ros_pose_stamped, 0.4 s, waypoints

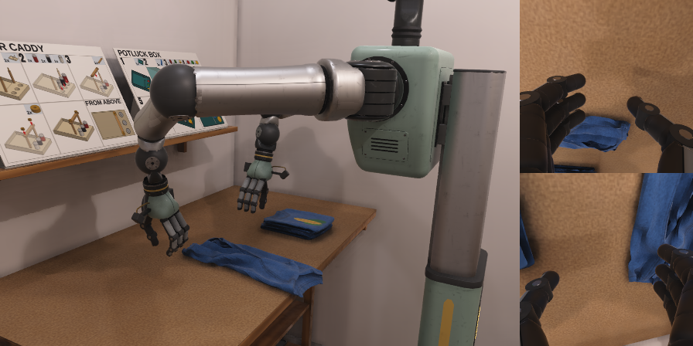R 507 -152 921, 5 21 -98, -8 98 21, 107, tips 0 -63 145, 23 62 147, 0 62 147, -23 62 147. L 558 237 910, 0 -20 -98, 100 0 0, 45, tips 0 32 145, 23 -31 147, 0 -31 147, -23 -31 146. Base. Camera -178 1139 1363, 45 -86 -22, -88 -47 4
right_pose: {position: {x: 0.5073, y: -0.1516, z: 0.9213}, orientation: {x: -0.037, y: 0.993, z: 0.105, w: 0.027}}
right_gripper: {position: 0.1073}
right_thumb: {thumb_x: 0.0000, thumb_y: -0.0628, thumb_z: 0.1451}
right_index: {index_x: 0.0230, index_y: 0.0623, index_z: 0.1470}
right_middle: {middle_x: 0.0000, middle_y: 0.0622, middle_z: 0.1468}
right_ring: {ring_x: -0.0230, ring_y: 0.0624, ring_z: 0.1469}
left_pose: {position: {x: 0.5576, y: 0.2370, z: 0.9096}, orientation: {x: 0.703, y: 0.704, z: -0.070, w: 0.073}}
left_gripper: {position: 0.0453}
left_thumb: {thumb_x: 0.0000, thumb_y: 0.0322, thumb_z: 0.1446}
left_index: {index_x: 0.0230, index_y: -0.0308, index_z: 0.1466}
left_middle: {middle_x: 0.0000, middle_y: -0.0308, middle_z: 0.1468}
left_ring: {ring_x: -0.0230, ring_y: -0.0308, ring_z: 0.1465}
base: {forward: 0.0000, left: 0.0000, turn_left: 0.000}

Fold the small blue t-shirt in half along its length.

right_pose: {position: {x: 0.5262, y: -0.1336, z: 0.9154}, orientation: {x: -0.195, y: 0.976, z: 0.092, w: 0.036}}
right_gripper: {position: 0.1003}
right_thumb: {thumb_x: 0.0000, thumb_y: -0.0591, thumb_z: 0.1452}
right_index: {index_x: 0.0230, index_y: 0.0575, index_z: 0.1467}
right_middle: {middle_x: 0.0000, middle_y: 0.0583, middle_z: 0.1469}
right_ring: {ring_x: -0.0230, ring_y: 0.0576, ring_z: 0.1466}
left_pose: {position: {x: 0.5674, y: 0.2035, z: 0.9063}, orientation: {x: 0.704, y: 0.704, z: -0.061, w: 0.071}}
left_gripper: {position: 0.0451}
left_thumb: {thumb_x: 0.0000, thumb_y: 0.0323, thumb_z: 0.1445}
left_index: {index_x: 0.0230, index_y: -0.0313, index_z: 0.1468}
left_middle: {middle_x: 0.0000, middle_y: -0.0307, middle_z: 0.1469}
left_ring: {ring_x: -0.0230, ring_y: -0.0313, ring_z: 0.1468}
